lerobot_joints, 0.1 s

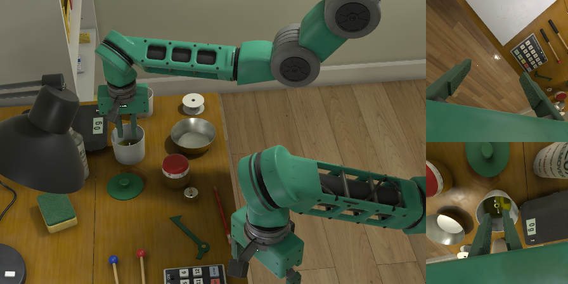R joints 49 9 14 68 144 111 42, 330 -613 63, 0 -1 -100, 80 -60 1, 22. L joints -27 31 -8 95 108 161 135, 476 -4 253, 0 0 -100, 0 -100 0, 104. Torso joints 466. Base. Camera 969 463 1205, -47 -56 -69, -76 65 -1
{"right_j1.pos": 48.8, "right_j2.pos": 8.7, "right_j3.pos": 14.2, "right_j4.pos": 68.3, "right_j5.pos": 144.1, "right_j6.pos": 110.6, "right_j7.pos": 42.2, "right_grip.pos": 21, "left_j1.pos": -26.7, "left_j2.pos": 31.3, "left_j3.pos": -8.5, "left_j4.pos": 94.5, "left_j5.pos": 108.3, "left_j6.pos": 161.2, "left_j7.pos": 135.0, "left_grip.pos": 100, "t1.pos": 465.7, "forward.pos": 0.0, "left.pos": 0.0, "turn_left.pos": 0.0}

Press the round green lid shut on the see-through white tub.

{"right_j1.pos": 47.6, "right_j2.pos": 7.2, "right_j3.pos": 17.5, "right_j4.pos": 71.2, "right_j5.pos": 140.1, "right_j6.pos": 118.2, "right_j7.pos": 39.3, "right_grip.pos": 34, "left_j1.pos": -26.7, "left_j2.pos": 31.3, "left_j3.pos": -8.4, "left_j4.pos": 94.5, "left_j5.pos": 108.3, "left_j6.pos": 161.2, "left_j7.pos": 135.0, "left_grip.pos": 100, "t1.pos": 465.6, "forward.pos": 0.0, "left.pos": 0.2, "turn_left.pos": 0.0}
